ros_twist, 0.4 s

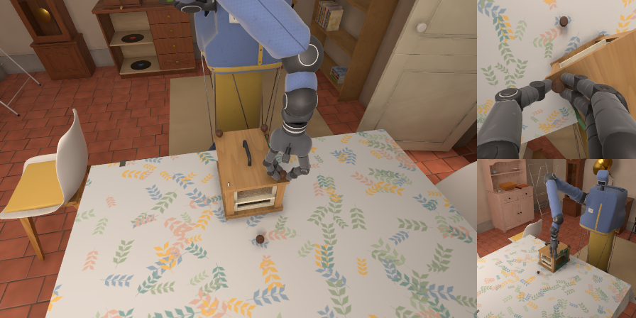R 827 -7 197, -1 0 -100, -52 -85 1, 13, tips 0 -18 175, 15 18 177, -15 17 177. Base. Camera 1288 -224 785, -67 11 -73, 16 99 0

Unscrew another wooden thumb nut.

twist: {linear: {x: -0.007, y: 0.000, z: 0.000}, angular: {x: -0.01, y: 0.00, z: 1.92}}
gripper: {position: 0.000}
thumb: {thumb_x: 0.000, thumb_y: 0.000, thumb_z: 0.000}
index: {index_x: 0.000, index_y: 0.000, index_z: 0.000}
middle: {middle_x: 0.000, middle_y: 0.000, middle_z: 0.000}
cmd_vel: {linear: {x: 0.000, y: 0.000}, angular: {z: 0.000}}
